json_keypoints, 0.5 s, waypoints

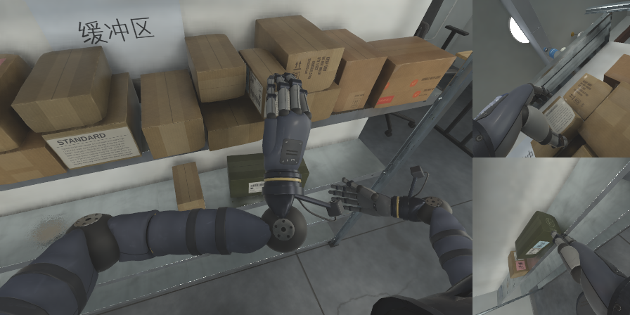R 404 -420 942, 22 97 -9, 74 -22 -64, 29, tips 56 104 74, 27 144 97, 5 153 102, -17 145 97, -40 123 85. L 459 -204 1282, 99 -12 -9, -6 28 -96, 88, tips 15 4 124, 21 -98 125, 4 -98 125, -13 -98 122, -28 -99 105. Head -16 48. Camera 126 -22 1549, 64 -18 -74, -28 -96 0
{"right": {"points": [377.7, -536.9, 952.4, 385.7, -414.8, 957.7, 421.9, -425.7, 926.4], "thumb": [55.5, 104.2, 74.1], "index": [26.9, 143.6, 96.9], "middle": [4.5, 153.1, 102.4], "ring": [-17.4, 144.9, 97.4], "little": [-40.0, 123.0, 85.2]}, "left": {"points": [340.6, -189.6, 1293.0, 456.1, -189.4, 1230.1, 462.2, -219.3, 1333.4], "thumb": [15.5, 4.5, 124.3], "index": [21.1, -98.2, 125.3], "middle": [3.6, -98.2, 125.3], "ring": [-12.9, -98.3, 121.7], "little": [-27.6, -98.8, 105.3]}, "head": [-0.279, 0.838]}

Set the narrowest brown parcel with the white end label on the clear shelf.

{"right": {"points": [377.9, -536.7, 952.6, 385.9, -414.6, 957.8, 422.1, -425.5, 926.5], "thumb": [55.7, 104.5, 74.3], "index": [26.9, 143.6, 96.8], "middle": [4.6, 153.2, 102.2], "ring": [-17.3, 145.0, 97.3], "little": [-40.0, 122.5, 85.2]}, "left": {"points": [341.9, -188.8, 1333.7, 449.5, -166.8, 1261.3, 460.2, -246.3, 1333.5], "thumb": [15.5, 5.5, 124.3], "index": [21.2, -99.2, 125.3], "middle": [3.6, -98.4, 125.3], "ring": [-12.9, -99.9, 121.7], "little": [-27.5, -99.3, 105.3]}}
